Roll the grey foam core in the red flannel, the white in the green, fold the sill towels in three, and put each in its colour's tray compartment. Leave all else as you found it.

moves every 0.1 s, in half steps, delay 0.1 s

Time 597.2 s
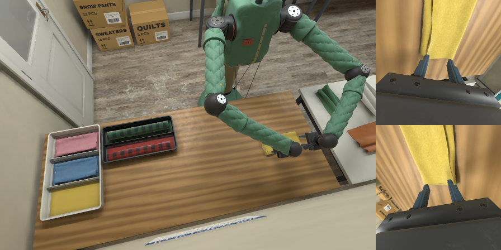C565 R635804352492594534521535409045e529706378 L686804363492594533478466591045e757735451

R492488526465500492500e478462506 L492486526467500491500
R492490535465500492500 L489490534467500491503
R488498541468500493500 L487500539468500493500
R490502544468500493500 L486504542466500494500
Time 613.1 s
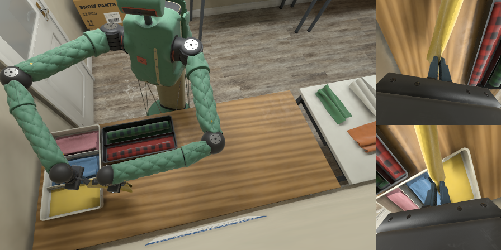C565 R357773291501600500495500400009e296685399 L408772288500600500505500600005e528722333

R436498453500488500500 L436500472498486501500e413502490
R436500453498488501500 L435500473498488501500e410504491
R438500452498488501500e529532469 L433502474498488501500e407508495
R436504453498488501500e535534466 L433504474498488501500e404508498
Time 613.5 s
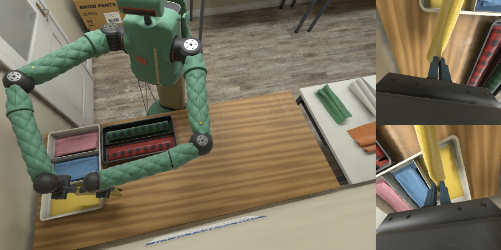C565 R342774279501600500505500400009e298690396 L393773281500600500495500600005e509721331

R436504453498488501500 L434504476498488501500
R433508456499488503500 L434506476500488500500
R433502456499488503500 L433502474500488500500
R431504457500488500500 L432504477498488501500
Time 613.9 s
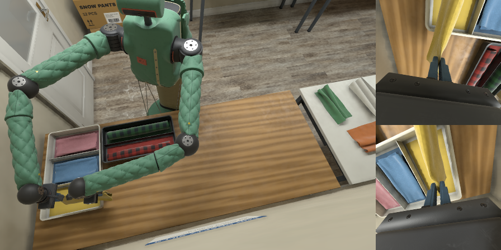C565 R329775271501600500513500401009e301693394 L380774276500600500488500599005e497721331

R433504456500488500500 L432504477498486501500
R438504463498490501500 L436504481498488501500
R447500467499490503500 L442502485498490501500e399502521
R460500477499492503500 L458500491498492501500e416500519
